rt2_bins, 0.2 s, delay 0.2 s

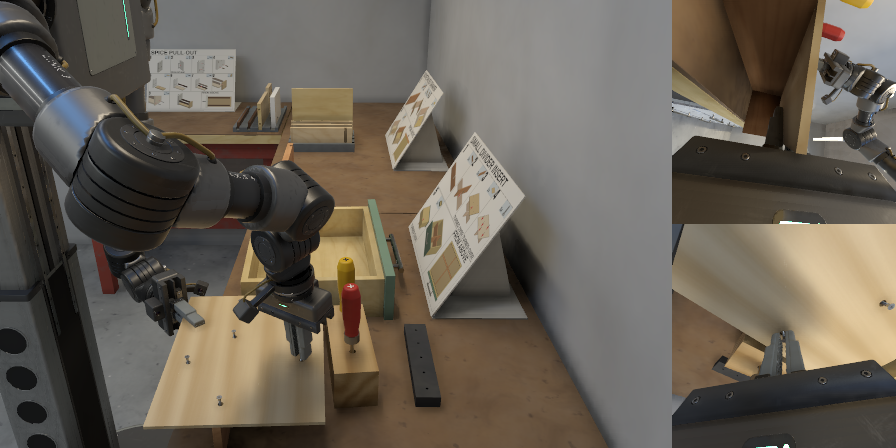R 463 -270 913, 7 12 -99, -85 53 1, 7. L 272 -172 888, 68 -73 0, 0 0 100, 5. Base. Camera 531 -995 1469, -1 91 -42, 100 2 0

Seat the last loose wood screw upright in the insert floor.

0 129 126 128 151 122 167 240 128 128 128 128 128 128 255 128 128 128
